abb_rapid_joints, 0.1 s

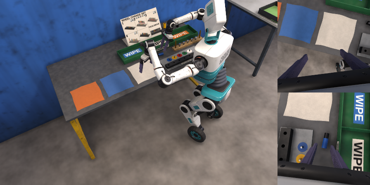R joints 106 18 -100 83 -74 68 -1, 527 17 906, 14 29 -95, 90 -43 1, 51. L joints 120 76 -88 105 -80 108 -149, 414 410 1019, 21 0 -98, 0 -100 0, 128. Torso joints 255. Base. Camera -493 1416 2264, 47 -46 -76, -76 -64 -8
T_ROB_R: MoveAbsJ [106.4,17.7,-100.2,83.1,-73.8,68.5,-1.0], vmax, fine, tool0;
T_ROB_R: g_MoveTo 51.1;
T_ROB_L: MoveAbsJ [120.3,76.2,-88.2,105.0,-80.3,107.6,-149.5], vmax, fine, tool0;
T_ROB_L: g_MoveTo 128.0;
Set_torso [254.8];
Set_base [0.0,0.0,0.0];

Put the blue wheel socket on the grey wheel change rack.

T_ROB_R: MoveAbsJ [104.4,21.4,-100.4,87.6,-77.2,59.6,1.6], vmax, fine, tool0;
T_ROB_L: MoveAbsJ [120.3,76.2,-88.2,105.1,-80.3,107.6,-149.4], vmax, fine, tool0;
Set_base [0.0,-0.1,0.0];
